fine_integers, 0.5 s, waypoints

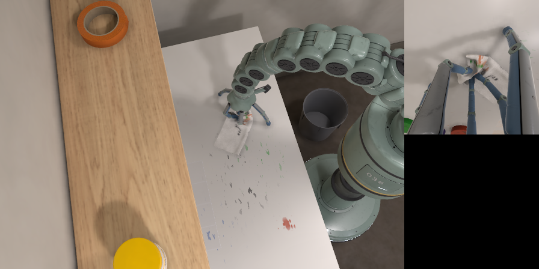R 133 -509 10, 2 -5 -100, 100 -5 2, 2, tips 0 -6 188, 108 -35 187, 5 6 189, -5 6 189, -103 -33 189. Camera 648 -246 1341, -27 -24 -93, -53 84 -6
13279,-50940,1014,22440,21329,-314,217,0,-645,18825,10821,-3516,18682,455,626,18907,-451,620,18938,-10291,-3344,18924

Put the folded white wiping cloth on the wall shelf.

13316,-51099,1188,22423,21342,-324,0,0,167,18552,10221,-3316,18882,-45,-74,18607,69,-106,18658,-10259,-3298,18951
